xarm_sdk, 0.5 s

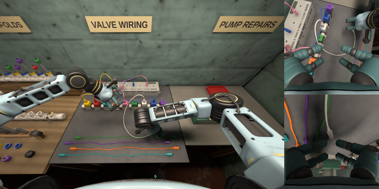R 350 -88 38, 17 -40 -90, 92 39 0, 16, tips 19 -16 109, 19 16 109, -19 17 109, -19 -16 109. L 439 112 189, 15 -57 -81, -97 -26 0, 37, tips 19 27 111, 19 -27 111, -19 -27 111, -19 27 111. Base. Head 0 49. Camera 132 1 590, 66 0 -75, 0 -100 0
right.set_servo_cartesian([350.0, -88.2, 38.1, 179.9, 25.7, 112.7])
right.set_gripper_position(123)
right.move_thumb(18.6, -16.1, 109.0)
right.move_index(18.6, 16.2, 109.1)
right.move_middle(-18.6, 16.8, 109.3)
right.move_ring(-18.6, -16.0, 109.3)
left.set_servo_cartesian([438.7, 112.3, 188.8, 179.9, -36.0, -75.0])
left.set_gripper_position(282)
left.move_thumb(18.6, 26.6, 110.9)
left.move_index(18.6, -26.7, 111.4)
left.move_middle(-18.6, -26.6, 111.2)
left.move_ring(-18.6, 26.5, 111.5)
base.move(0.0, 0.0, 0.0)
head.move(-0.1, 48.7)

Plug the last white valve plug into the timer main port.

right.set_servo_cartesian([347.9, -82.6, 26.4, 180.0, 25.7, 121.2])
right.set_gripper_position(122)
right.move_thumb(18.6, -16.9, 109.1)
right.move_index(18.6, 16.7, 109.3)
right.move_middle(-18.6, 17.3, 109.3)
right.move_ring(-18.6, -15.9, 109.4)
left.set_servo_cartesian([438.7, 112.4, 188.8, 179.9, -35.9, -75.0])
left.set_gripper_position(280)
left.move_thumb(18.6, 26.6, 111.0)
left.move_index(18.6, -26.5, 111.6)
left.move_middle(-18.6, -27.0, 111.3)
left.move_ring(-18.6, 26.8, 111.6)
base.move(0.0, 0.2, 0.0)
